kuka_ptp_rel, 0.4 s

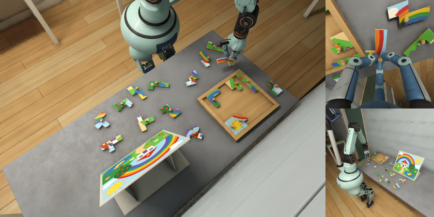R joints -24 25 122 -8 25 -96, 352 169 83, 0 0 -100, -60 80 0, 8, tips 0 -11 146, 12 7 146, -9 5 146. Torso joints 255. Base. Camera 679 -517 932, -34 25 -91, 63 78 -2

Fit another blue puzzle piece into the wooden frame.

PTP_REL {A1 2.22, A2 1.29, A3 -3.61, A4 1.26, A5 2.26, A6 13.33}
GRIP(0.0)
